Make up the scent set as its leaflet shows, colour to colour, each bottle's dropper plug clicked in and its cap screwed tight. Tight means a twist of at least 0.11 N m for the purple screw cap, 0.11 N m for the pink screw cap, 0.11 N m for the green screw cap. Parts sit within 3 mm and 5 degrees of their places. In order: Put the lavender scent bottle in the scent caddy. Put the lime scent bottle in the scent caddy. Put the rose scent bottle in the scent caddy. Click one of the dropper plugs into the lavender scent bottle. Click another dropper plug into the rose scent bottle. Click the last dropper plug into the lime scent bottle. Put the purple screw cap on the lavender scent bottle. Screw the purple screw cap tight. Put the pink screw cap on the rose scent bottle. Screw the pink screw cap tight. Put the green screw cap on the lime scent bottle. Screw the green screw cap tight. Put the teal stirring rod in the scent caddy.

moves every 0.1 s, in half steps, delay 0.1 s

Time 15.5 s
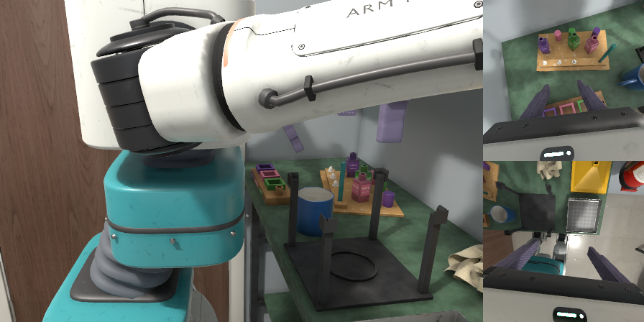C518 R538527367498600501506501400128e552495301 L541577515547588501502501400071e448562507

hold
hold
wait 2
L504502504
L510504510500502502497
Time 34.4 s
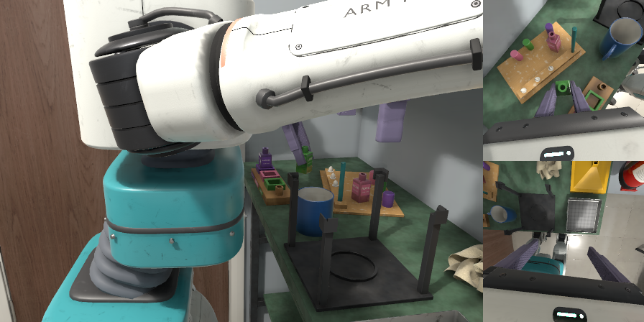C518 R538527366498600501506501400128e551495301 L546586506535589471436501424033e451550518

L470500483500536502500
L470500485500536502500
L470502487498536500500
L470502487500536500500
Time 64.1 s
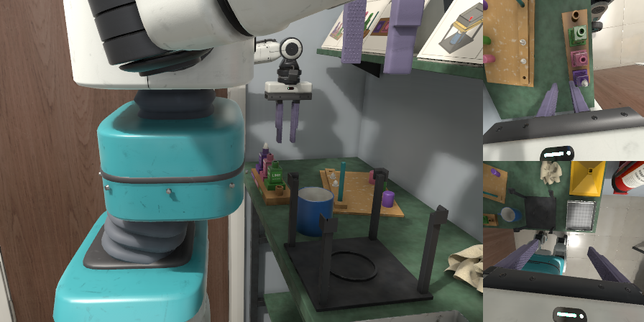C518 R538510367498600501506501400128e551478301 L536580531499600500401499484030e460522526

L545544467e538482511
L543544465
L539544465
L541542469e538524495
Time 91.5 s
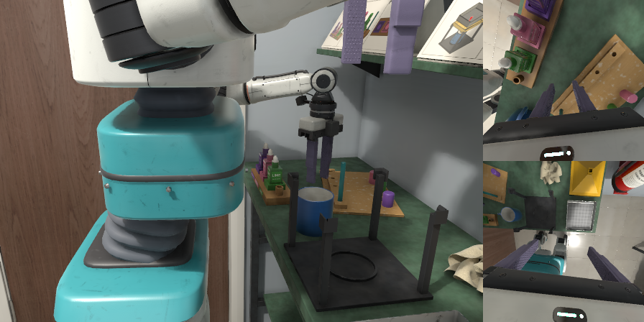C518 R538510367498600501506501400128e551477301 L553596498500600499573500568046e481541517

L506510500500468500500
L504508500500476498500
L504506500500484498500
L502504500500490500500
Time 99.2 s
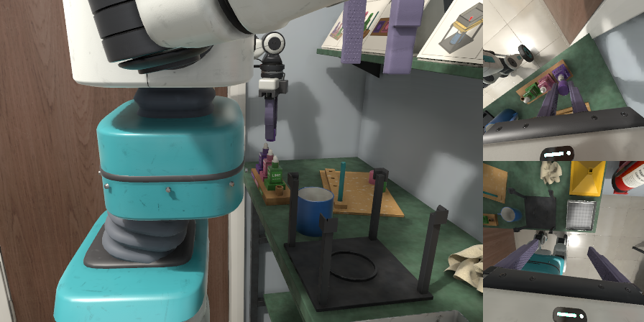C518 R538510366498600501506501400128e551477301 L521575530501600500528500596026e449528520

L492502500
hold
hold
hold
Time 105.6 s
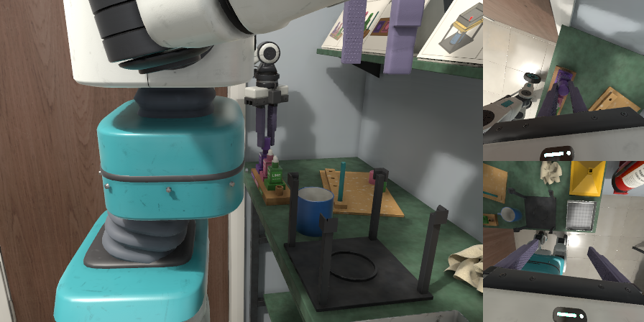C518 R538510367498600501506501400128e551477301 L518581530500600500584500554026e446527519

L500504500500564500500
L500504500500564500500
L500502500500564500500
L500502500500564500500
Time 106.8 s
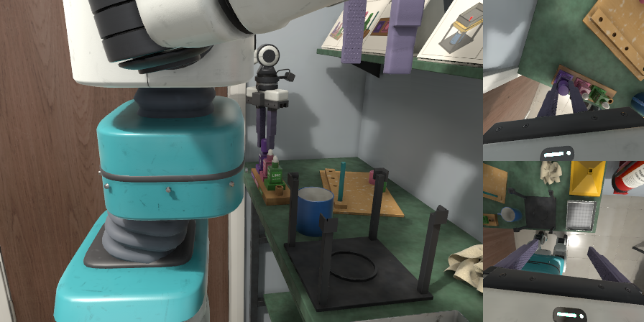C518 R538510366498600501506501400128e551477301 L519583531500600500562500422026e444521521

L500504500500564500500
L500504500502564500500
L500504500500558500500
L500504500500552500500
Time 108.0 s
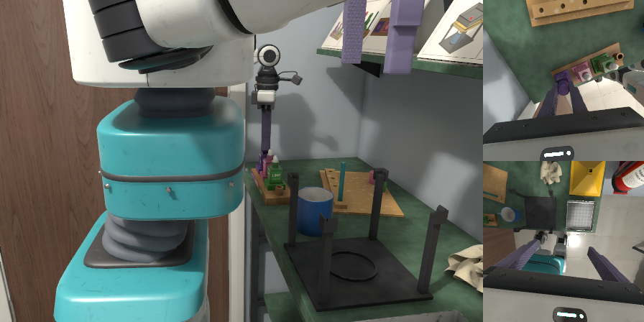C518 R538510366498600501506501400128e551477301 L519583531500600500487500401026e444518522

L500504500500532500500
L500504500500542498500
L500504500500546498500
L500504500500546500500
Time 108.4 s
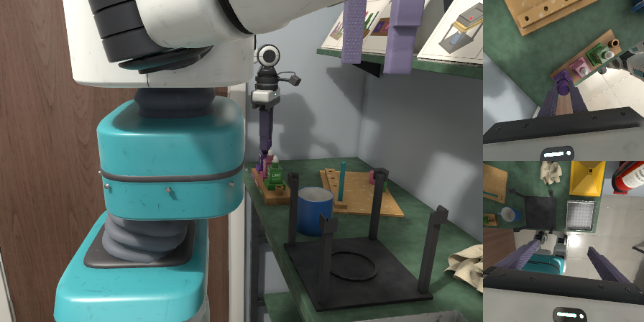C518 R538510366498600501506501400128e551477301 L519583531500600500462500408026e444518522

L500504500500546500500
L500504500500546500500
L500504500500544500500
L500504500500544500500
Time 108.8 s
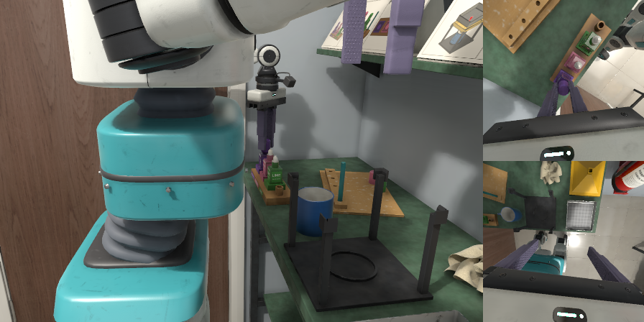C518 R538510366498600501506501400128e551477301 L519583531500600500433500426026e444516522

L500504500500546498500
L500504500500546498500
L500502500500546500500
L500504500500546500500
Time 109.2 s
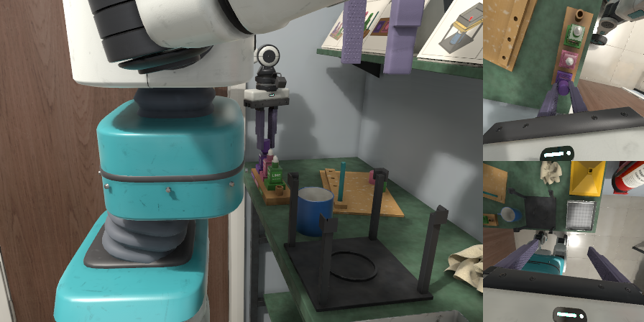C518 R538510366498600501506501400128e551477301 L519583530500600501412500453026e444516522

L500504500500546500500
L500504500500546498500
L500504500500546498500
L500504500500546500500
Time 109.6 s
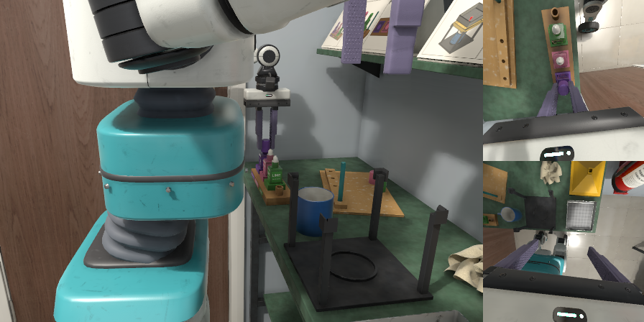C518 R538510366498600501506501400128e551477301 L519583530500600500401501487026e444515523

L500504500500546500500
L500504500500546500500
L500504500500546500500
L500504500500546500500
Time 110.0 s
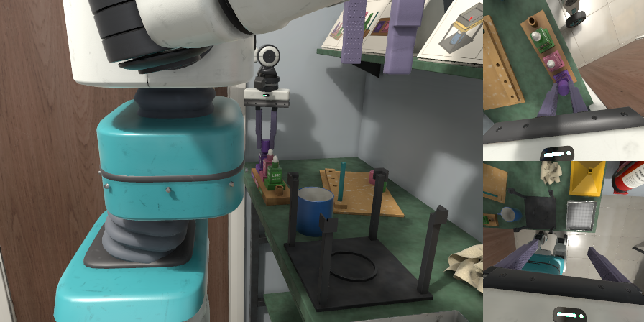C518 R538510366498600501506501400128e551477301 L519583530500600501402500522026e444514523

L500504500500546498500
L500504500500546498500
L500504500500544500500
L502502500500544500500
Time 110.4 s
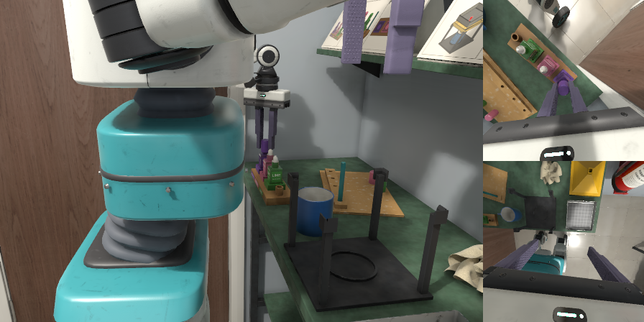C518 R538510366498600501506501400128e551477301 L519583530501600501416500554026e444513523

L500504500500546500500
L500504500500546500500
L500504500500546500500
L500502500500544500500
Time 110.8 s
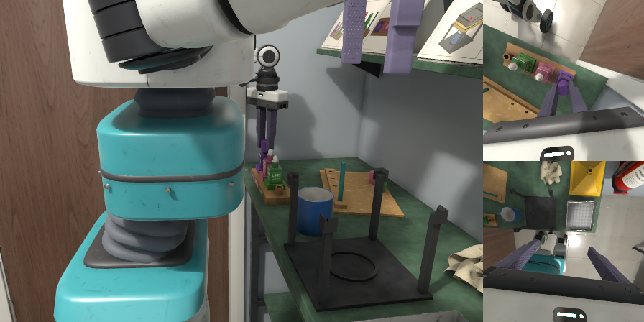C518 R538510366498600501506501400128e551477301 L519584530500600501439500579026e444513523

L500504500500536500500
L500504500500524500500
L500504500500512500500
hold
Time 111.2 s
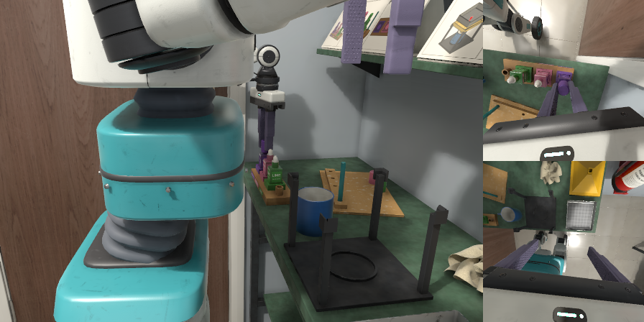C518 R538510366498600501506501400128e551477301 L519584530501600500459500591026e444512523

hold
L500500500500500500500
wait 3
L500500500500500500515
L500500500500500500510
hold
hold
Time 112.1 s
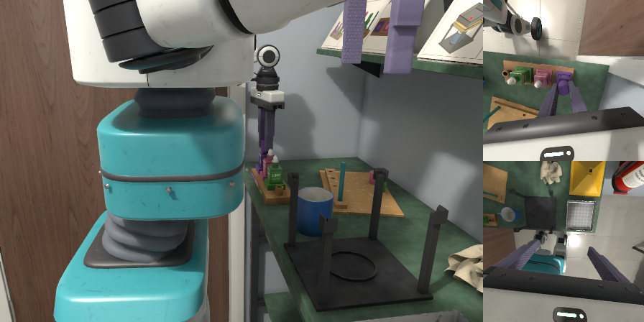C518 R538510367498600501506501400128e551477301 L519584530500600500460500592026e444512523

L500500500500498500500
L500502500500486500500e498512496
L500504500500470500500e498528492
L500502502500442498500e502558482
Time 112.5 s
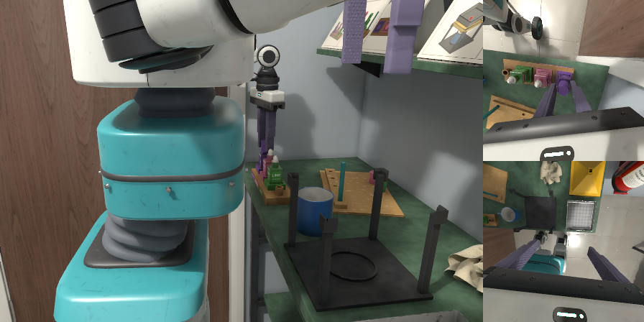C518 R538510367498600501506501400128e551477301 L519584530500600500456500590036e444513523

L500500500500416500500e503570478
L502500498500404500500
L500502500500400500500e504520492
L500502500500400500500
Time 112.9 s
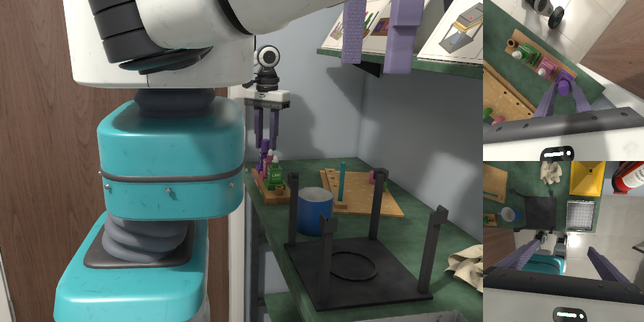C518 R538510367498600501506501400128e551478301 L519584530501600501414500552036e445525519

L500500500500400500500e502514494
L500500500500400500500
L500500500500400500500
L500500500498400500500e502506498
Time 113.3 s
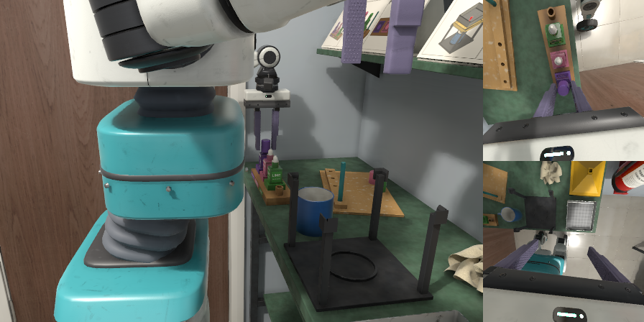C518 R538510367498600501506501400128e551477301 L519584530500600501402501479036e445528518

L502500500500400500500e500498502
L500500500500400500500e502506498
L500500500500400500500e500500500
L500500500500398500500
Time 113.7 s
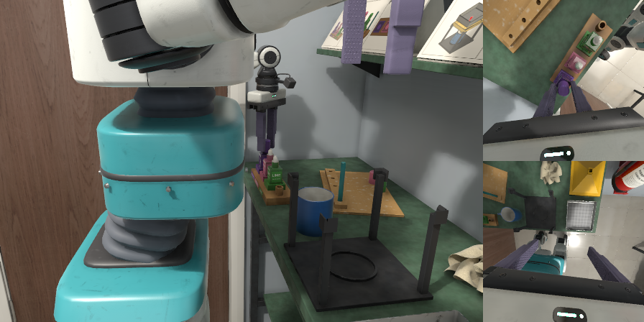C518 R538510366498600501506501400128e551477301 L519584531500600501444501417036e446530517

L500500500500400500500e500504498
L500500500500400500500e496488506
L500498500500400500500e498492504
L500500500500400498500e502508496
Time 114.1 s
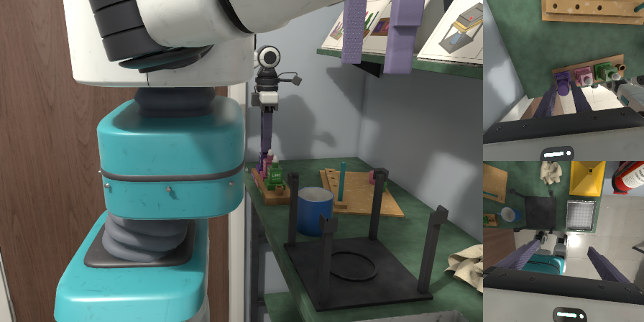C518 R538510367498600501506501400128e551477301 L519584531500600501517501401036e446530517

L500502500498400498500e498498500
L500500500498400500500
L500498500500400500500e500498502
L500500498500400500500e500498500
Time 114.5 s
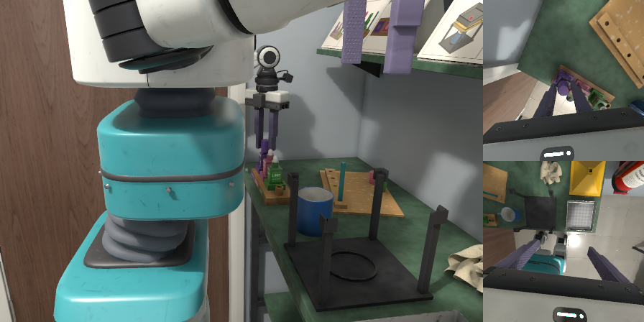C518 R538510366498600501506501400128e551477301 L519584531500600500574500433036e446530517

L500500500500400500500e500498500
L500500500498398500500e500500500
L500500500498400500500e500504500
L500500500500400500500e498496502
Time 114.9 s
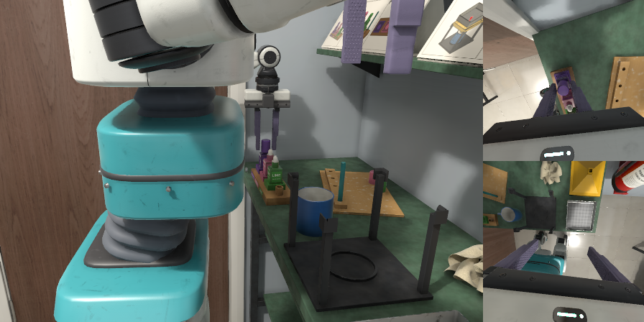C518 R538510367498600501506501400128e551477301 L518584531500600500599500512036e446530517

L500500500500400500500
L500500500500400500500e502516492
L500500500500402500500
L500500500500424500500
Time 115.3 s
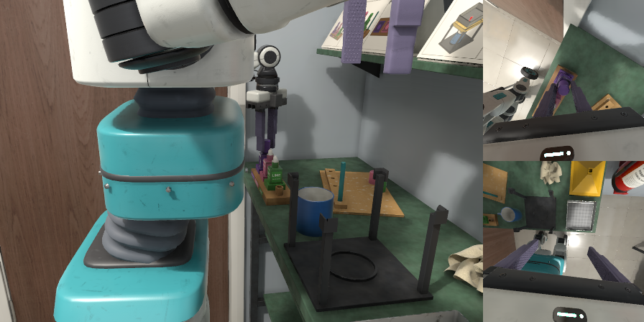C518 R538510366498600501506501400128e551477301 L518584530500600500563500577036e446531517

L500502500500452500500
L500500500500478500500
hold
hold
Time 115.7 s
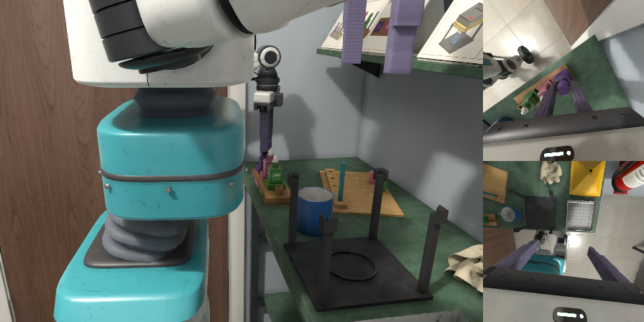C518 R538510367498600501506501400128e551477301 L519584530500600500528500596036e448535515

L500502500500500500482
hold
hold
hold
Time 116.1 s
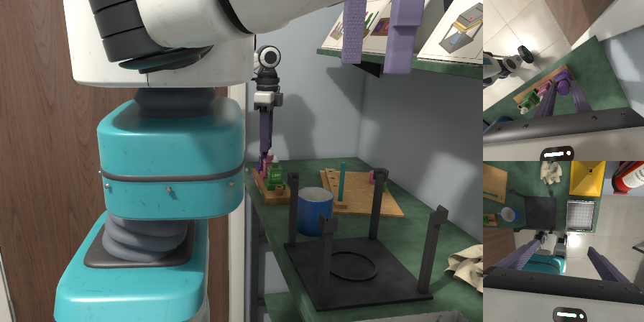C518 R538510367498600501506501400128e551477301 L519584530500600500527500596031e448535515

hold
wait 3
L500500500500504500500
L500502500500510500500
L500504500500518500500
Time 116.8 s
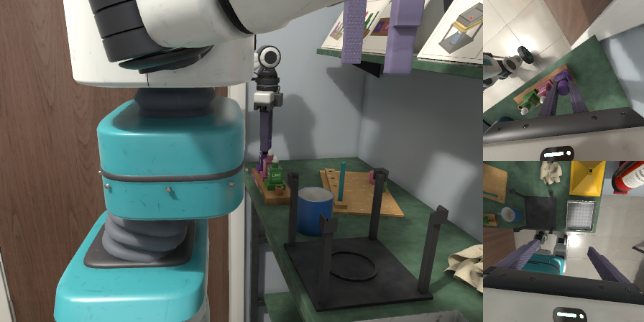C518 R538510367498600501506501400128e551477301 L519584530500600500529500596027e448535515

L500506500500532500500
L500506500500542500500
L500504500500546500500
L500504500500546500500
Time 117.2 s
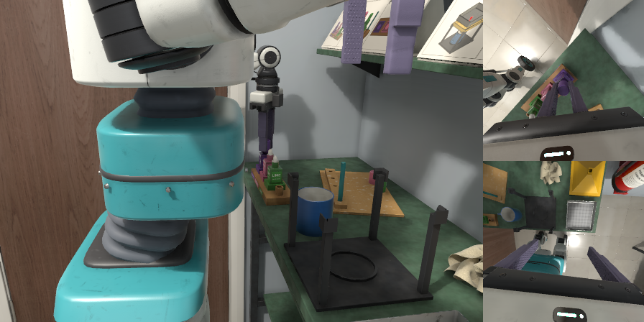C518 R538510366498600501506501400128e551477301 L519584530500600500552500585027e447533516

L500504500500546500500
L500504500500544500500
L500504500500544500500
L500504500500546500500
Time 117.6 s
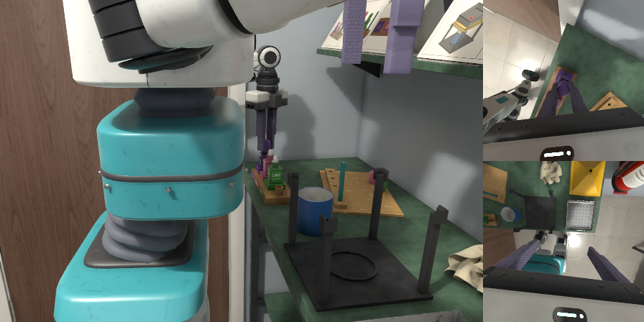C518 R538510366498600501506501400128e551477301 L518584530500600500575500566027e446531517

L500504500500546500500
L500504500500546500500
L500504500500546500500
L500504500500546500500
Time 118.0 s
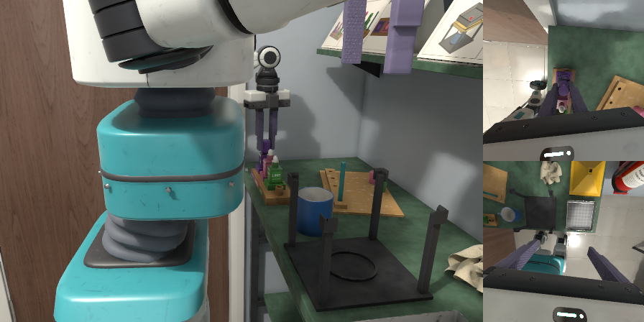C518 R538510366498600501506501400128e551477301 L518584531500600500594500533027e446529518

L500504500500546500500
L500504500500546500500
L500504500500546500500
L500504500500544498500
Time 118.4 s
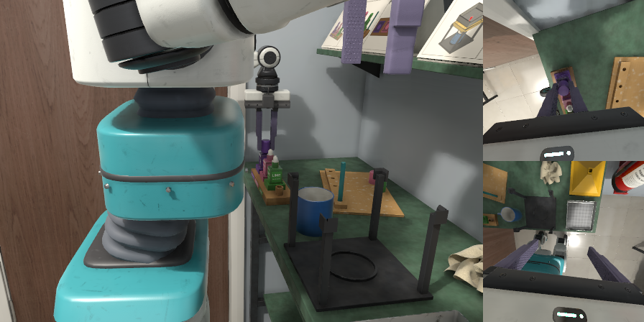C518 R538510366498600501506501400128e551477301 L518584531500600500600500499027e445527519

L500504500500544498500
L500504500500546500500
L500504500500546500500
L500504500500546500500
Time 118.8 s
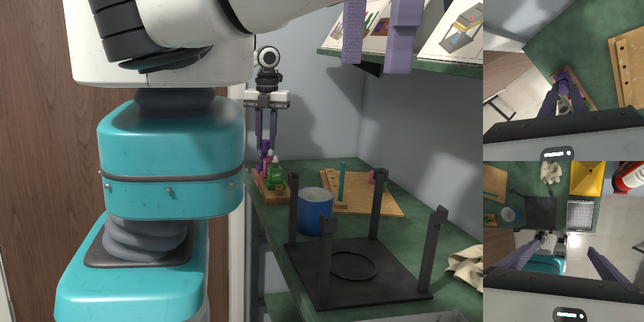C518 R538510366498600501506501400128e551477301 L519584531500600500594500466027e445525519

L500504500500546500500
L500504500500546500500
L500504500500546500500
L500504500500546500500
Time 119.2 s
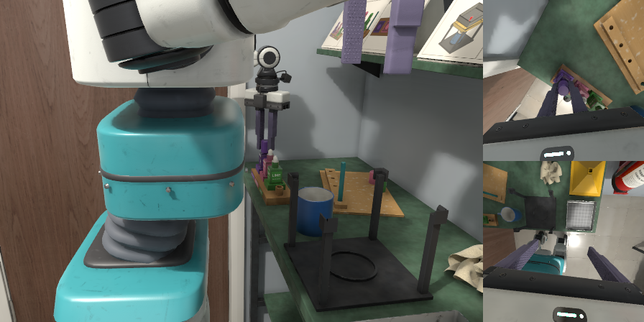C518 R538510366498600501506501400128e551477301 L519584531500600500577500436027e445524520

L500504500500544500500
L500504500500544500500
L500504500500546500500
L500504500500546500500
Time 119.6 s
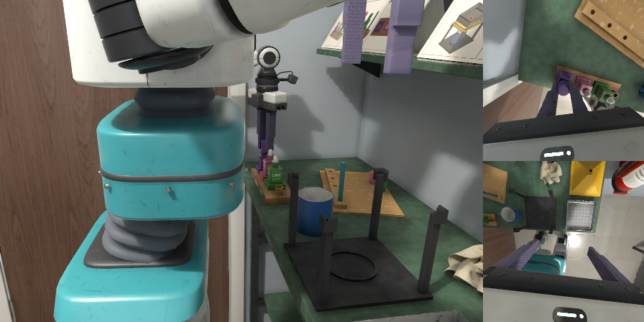C518 R538510366498600501506501400128e551477301 L519584531499600500551500414027e445522520

L500504500500546500500
L500504500500546500500
L500504500500546500500
L500504500500546500500
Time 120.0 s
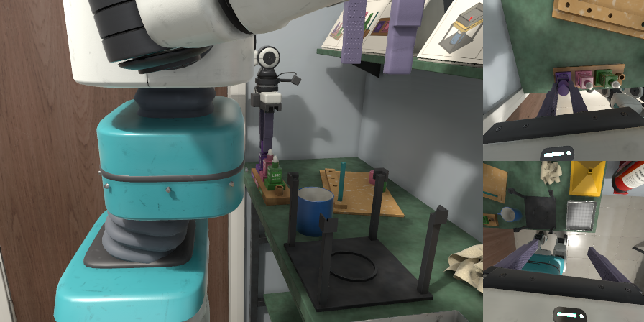C518 R538510366498600501506501400128e551477301 L519584531500600500519501402027e444521521

L500504500500546500500
L500504500500546500500
L500504500500544500500
L500502500500544500500
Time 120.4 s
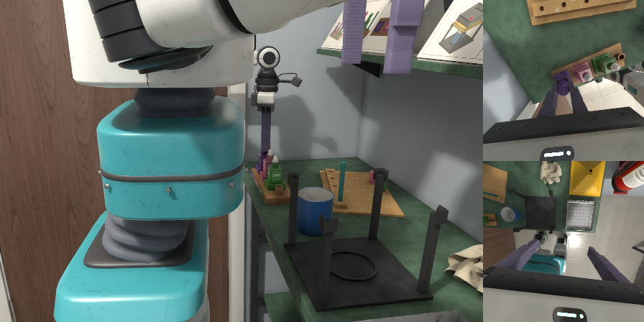C518 R538510366498600501506501400128e551477301 L519584531500600501485501401027e444519521

L500504500500546500500
L500504500500546500500
L500504500500546500500
L500504500500546500500
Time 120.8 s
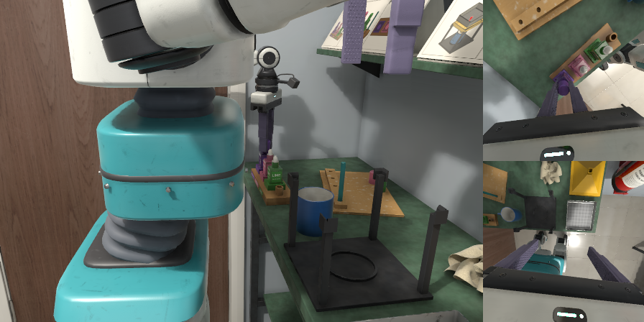C518 R538510366498600501506501400128e551477301 L519585531500600501453501412027e444518522

L500504500500546500500
L500504500500544500500
L500504500500544500500
L500504500500546500500
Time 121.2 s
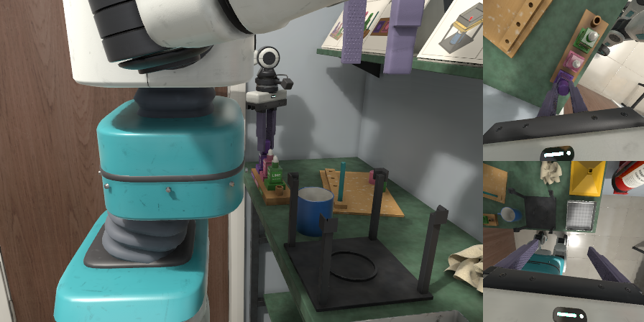C518 R538510366498600501506501400128e551477301 L519585531500600501426501432027e444517522

L500504500500546500500
L500504498500546500500
L500504498500546500500
L500504500500546500500
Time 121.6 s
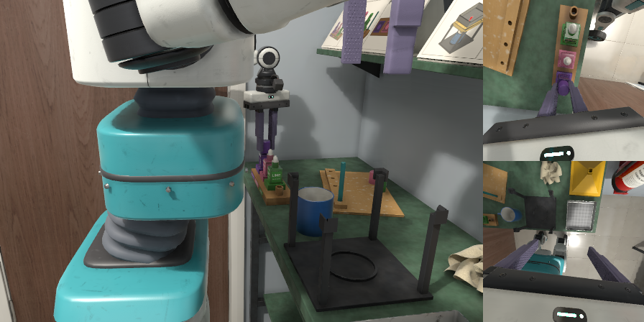C518 R538510366498600501506501400128e551477301 L519585530500600501408501461027e444516522

L500504500500544500500
L500504500500544500500
L500502500500546500500
L500504500500546500500
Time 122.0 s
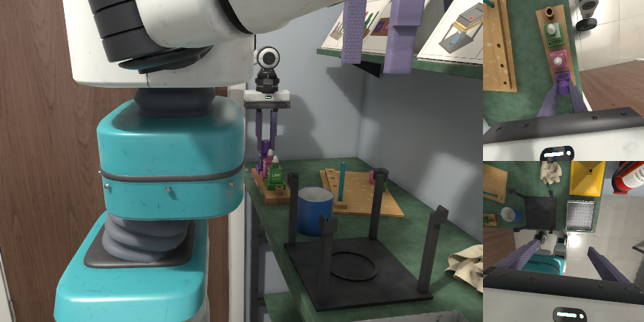C518 R538510366498600501506501400128e551477301 L519585530500600501400500494027e444515523

L500504500500546500500
L500504500500544500500
L500504500500544500500
L500504500500546500500
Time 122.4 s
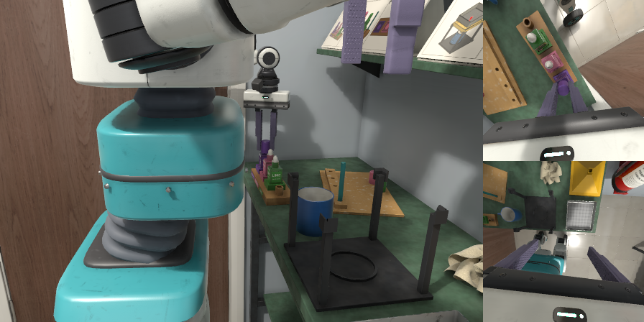C518 R538510366498600501506501400128e551477301 L519585530501600501404500528027e444514523

L500504500500546500500
L500504500500544500500
L500502500500544500500
L500504500500546500500
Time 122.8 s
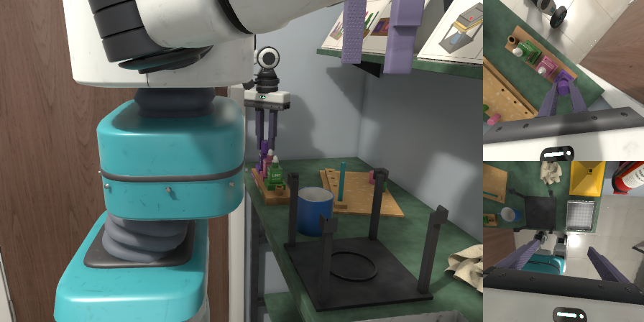C518 R538510366498600501506501400128e551477301 L519585530501600500419500558027e444514523

L500504500500546500500
L500504500500546500500
L500504500500546500500
L500504500500540500500
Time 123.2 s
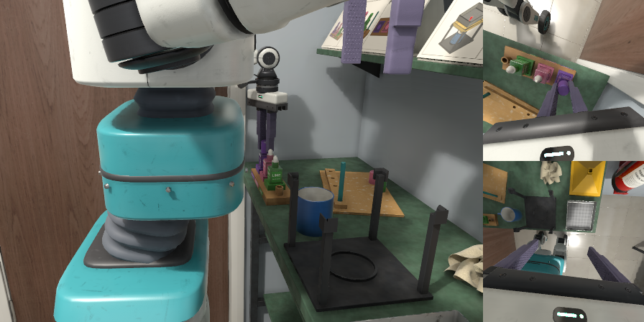C518 R538510366498600501506501400128e551477301 L519585530501600500444500583027e444513523

L500504500500526500500
L500504500500514500500
L500504500500506500500
hold
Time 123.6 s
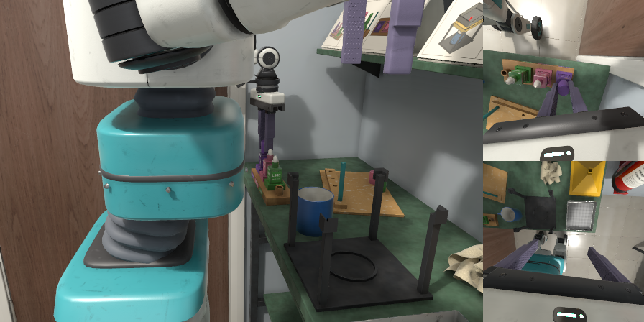C518 R538510366498600501506501400128e551477301 L519585530501600500459500591027e444512523

hold
L500502500500500500515
L500500498500500500510e498512496
Le498512496
L500500500500498500500
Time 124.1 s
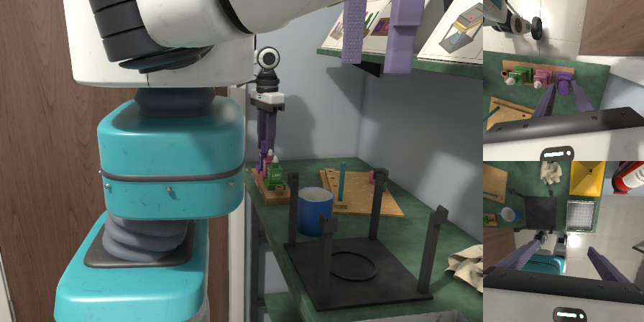C518 R538510367498600501506501400128e551477301 L519585530501600500459500591042e444513523

L500500500500486500500e498512496
L500500502500468500500e498532490
L500500502500438500500e501560480
L500500500500412500500
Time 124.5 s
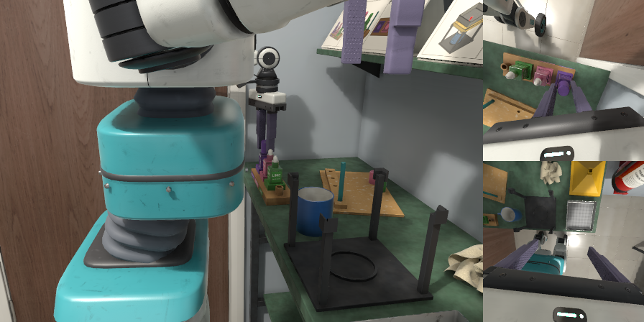C518 R538510366498600501506501400128e551477301 L519585530501600500444500583037e444517522

L500500500500402500500
L500500500500400500500
L500500500500400500500e502516494
L500500500500400500500
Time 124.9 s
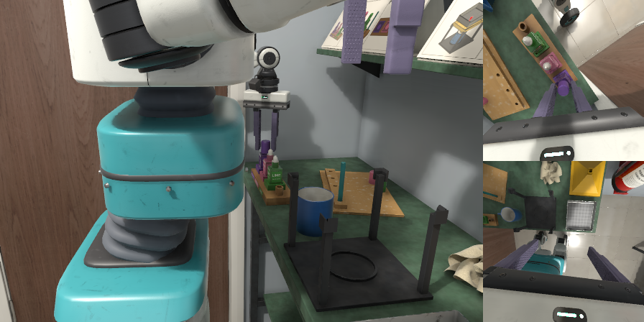C518 R538510367498600501506501400128e551477301 L519585530501600500403501523037e445526519

L500500500500398500500
L502500498500398500500
L500500500500400500500e502502500
L500500500500400500500
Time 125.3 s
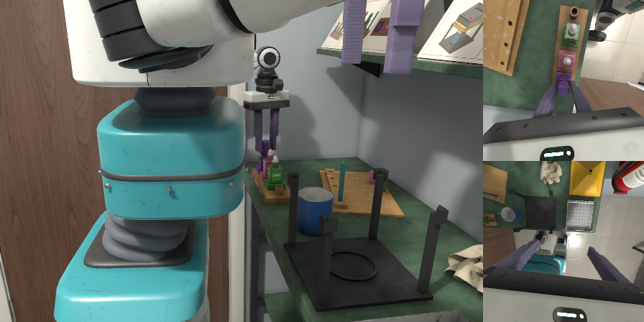C518 R538510366498600501506501400128e551477301 L520585530501600501414501449037e446531517

L500500500500400500500e500498502
L500500500498400500500e498494502
L500500500498398500500e500500500
L500500500500398500500e502508496
